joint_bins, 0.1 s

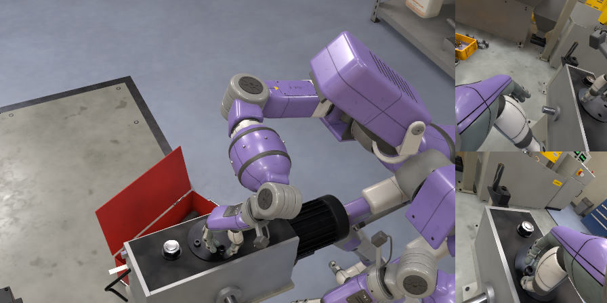R joints 153 10 -96 94 76 -109 127, 611 -4 644, 1 1 -100, 66 -75 -1, 20, tips 15 29 124, 24 65 125, 6 64 125, -10 40 66. L joints 59 71 11 144 81 -75 96, 489 177 676, 7 -74 -67, -91 -33 27, 96, tips 15 12 123, 21 -106 124, 4 -106 125, -13 -107 122. Torso joints 3. Camera 959 648 1690, -33 -62 -71, -90 43 4

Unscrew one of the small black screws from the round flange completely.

133 116 116 104 152 124 153 53 128 128 128 128 128 128 128 128 128 128 128 128 128 128 128 128 128 128 128 255 128 128 128 128 128 128 128 128 128 128 128 128 128
